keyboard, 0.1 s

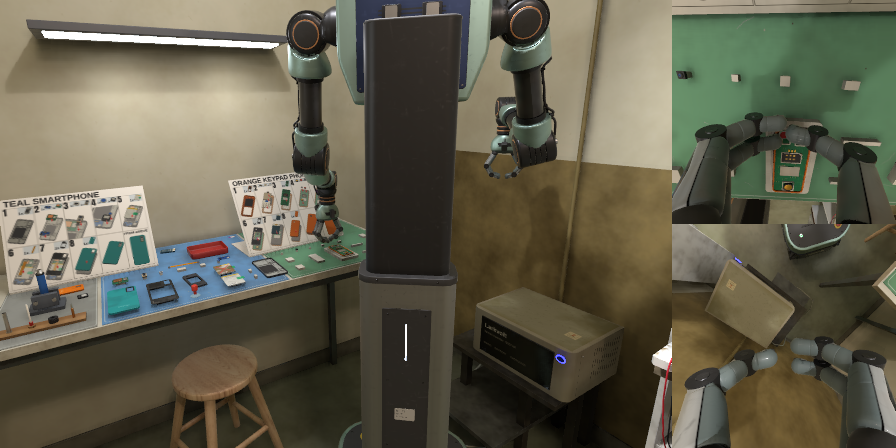R 565 245 1375, 0 100 0, -93 0 36, 13, tips 0 -15 130, 12 14 130, -12 15 131. L -44 479 1446, -1 100 0, 86 1 51, 1, tips 0 10 130, 12 -6 130, -12 -9 131. Base. Camera 511, -1 27 96, 100 3 0

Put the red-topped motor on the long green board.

L> d8 f2 s1 x1
